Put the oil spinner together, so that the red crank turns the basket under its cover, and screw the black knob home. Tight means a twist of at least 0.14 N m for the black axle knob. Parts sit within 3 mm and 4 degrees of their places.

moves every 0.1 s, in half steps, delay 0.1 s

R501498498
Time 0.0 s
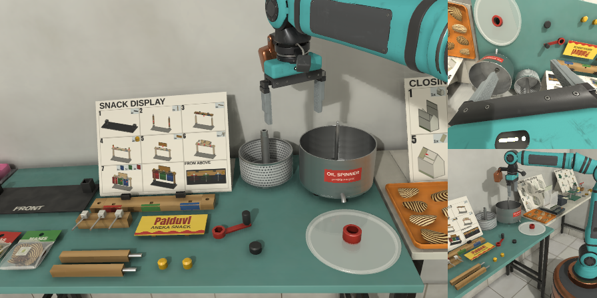C530 R531591433500600500405500470110

E504510
E514536
E525567
E534590
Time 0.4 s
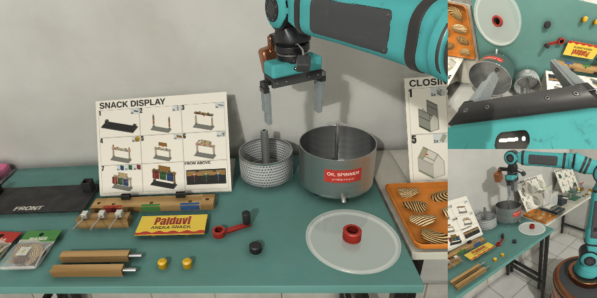C530 R531591433500600500405500470110

E535592
E527571
hold
hold
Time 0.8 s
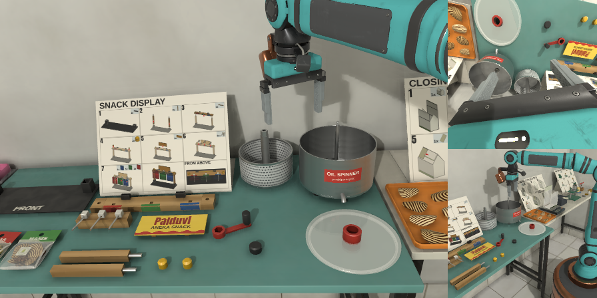C530 R531591433500600500405500470110

hold
hold
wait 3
R497498516500504500500
R493498536500512500493
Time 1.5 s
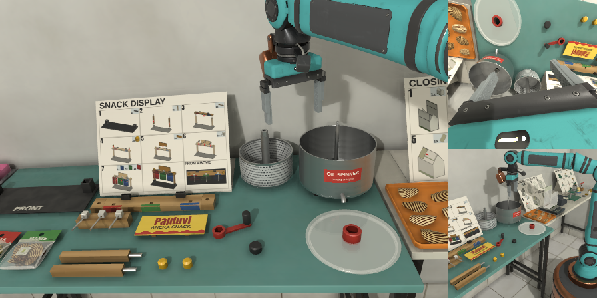C530 R531591433500600500405500470110

R489500555500524500500
R488500565500534500494
R486502569500540500500
R485504571502542500495
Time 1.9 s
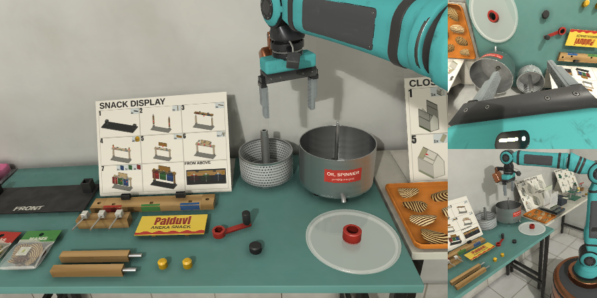C530 R529591442500600500402500482098

R486506569502542500500
R487506569502542500495
R485510568500542500500
R486514568500542500495
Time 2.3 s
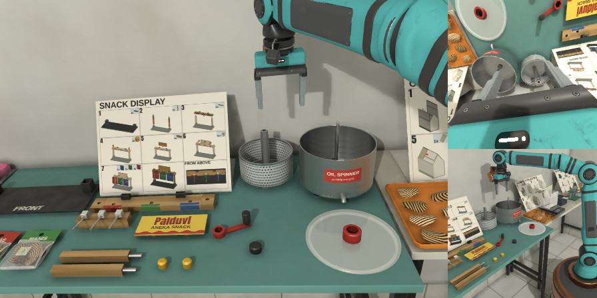C530 R527592455500600500400500509088

R486516567500542500500
R486516567502542500494
R486520567500542500500
R486524565500544500495
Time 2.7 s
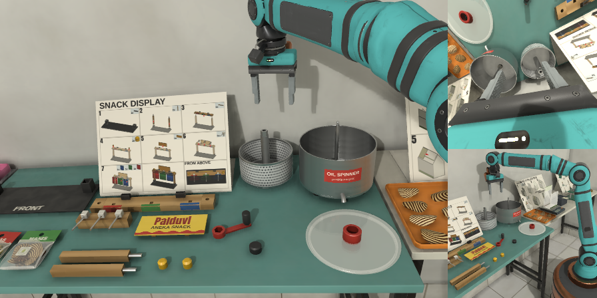C530 R524596469500600500407500538077

R487528563500544500500
R487532561502542499495
R490538559503542501500
R490542554501542502495
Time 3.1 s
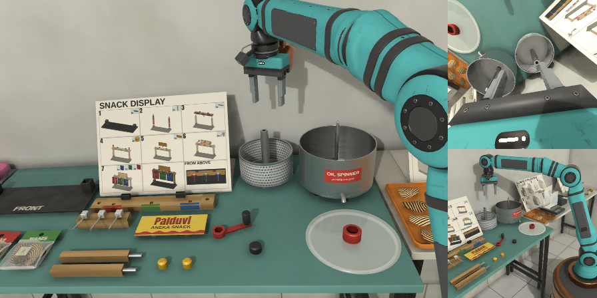C530 R521600479500600500419500559067

R490548547500542500500
R492556541500542500495
R493562531500540500500
R497564523502538501500
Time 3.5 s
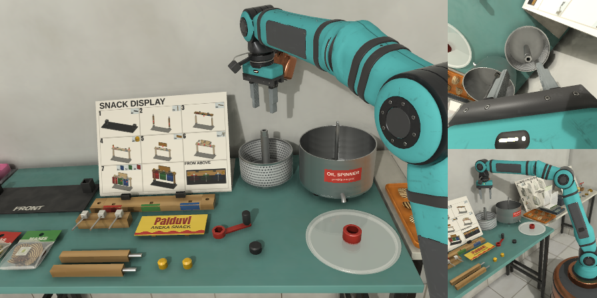C530 R519609489500600500437500578057

R498558513500526500500
R499546506500514500500
R500528500
hold
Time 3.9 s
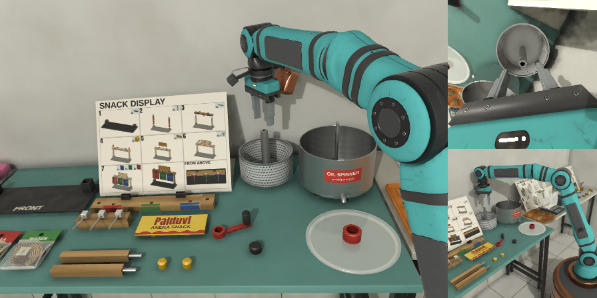C530 R519620492500600500452500588057

hold
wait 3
R499496497
R500494496
hold
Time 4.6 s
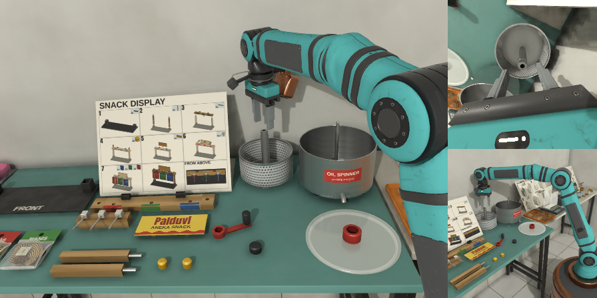C530 R519622492500600500452500588057

hold
hold
R500518500502500501495
R500536500502500501490
R502550501
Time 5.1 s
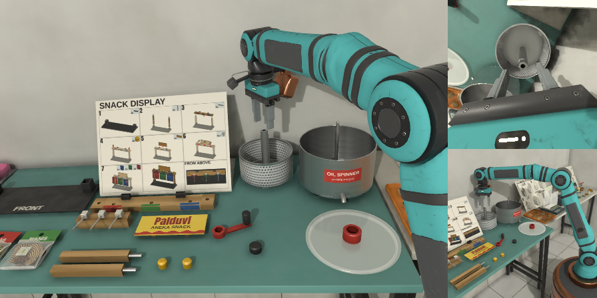C530 R519622492500600500452500588053

R503550499500500500497
R501546498
R501542498500500500497
R501538498
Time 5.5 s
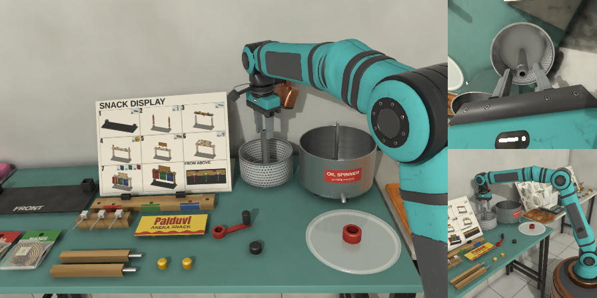C530 R519633492500600500452500588041

R501534498
R501522498
hold
hold
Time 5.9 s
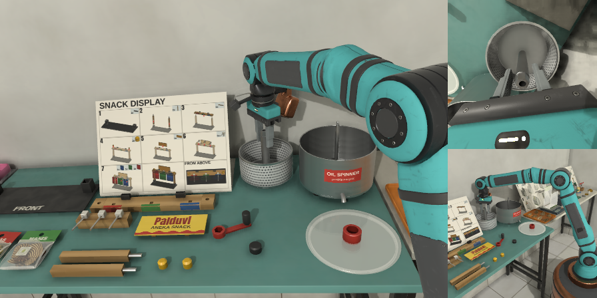C530 R519638492500600500452500588041

R501498498500500500460
hold
hold
hold
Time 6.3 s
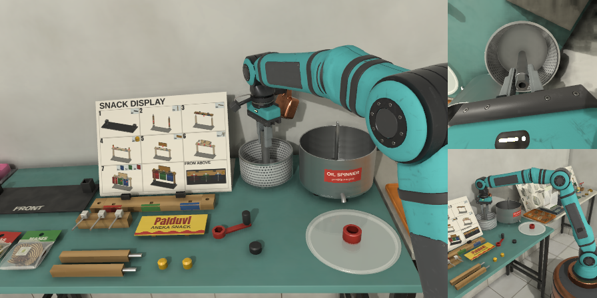C530 R519639492500600500452500588024

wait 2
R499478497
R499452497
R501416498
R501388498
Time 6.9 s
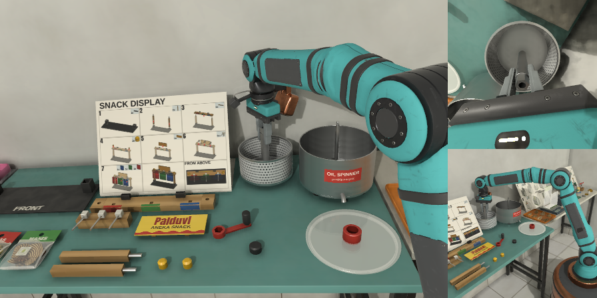C530 R519632492500600500452500588024

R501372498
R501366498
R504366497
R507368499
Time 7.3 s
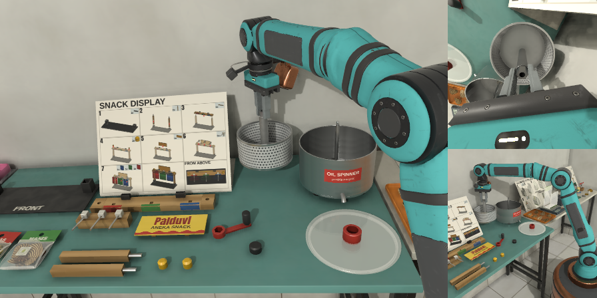C530 R519609492500600500452500588000

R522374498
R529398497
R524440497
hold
